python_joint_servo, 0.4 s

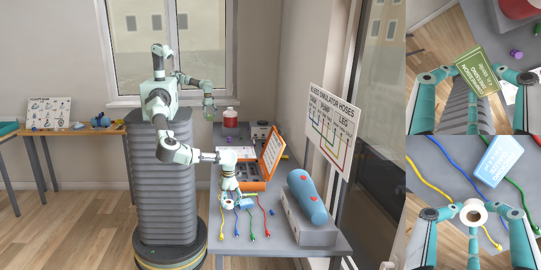R joints 34 68 -52 94 -137 91 -117, 406 -475 53, 0 0 -100, 36 -93 0, 46, tips 0 -30 147, 27 16 147, -27 15 146. L joints 78 97 -90 124 -124 96 3, 284 486 206, 0 0 -100, 100 9 0, 66, tips 0 47 147, 32 -20 146, -32 -21 146. Torso joints 446. Base. Camera 360 -1591 828, -6 93 -35, 100 5 -3
right.servo_j([0.588, 1.180, -0.904, 1.634, -2.395, 1.583, -2.034])
right.gripper.move(0.046)
right.move_thumb(0.000, -0.030, 0.147)
right.move_index(0.027, 0.016, 0.147)
right.move_middle(-0.027, 0.015, 0.146)
left.servo_j([1.368, 1.694, -1.564, 2.157, -2.166, 1.675, 0.052])
left.gripper.move(0.066)
left.move_thumb(0.000, 0.047, 0.147)
left.move_index(0.032, -0.020, 0.146)
left.move_middle(-0.032, -0.021, 0.146)
torso.move(0.446)
base.move(0.000, 0.000, 0.000)

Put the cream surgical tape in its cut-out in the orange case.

right.servo_j([0.724, 1.076, -0.952, 1.868, -2.548, 1.848, -1.841])
right.gripper.move(0.031)
right.move_thumb(0.000, -0.024, 0.145)
right.move_index(0.018, 0.011, 0.144)
right.move_middle(-0.018, 0.011, 0.144)
left.servo_j([1.368, 1.694, -1.564, 2.157, -2.166, 1.674, 0.053])
left.gripper.move(0.051)
left.move_thumb(0.000, 0.036, 0.146)
left.move_index(0.032, -0.014, 0.145)
left.move_middle(-0.031, -0.013, 0.145)
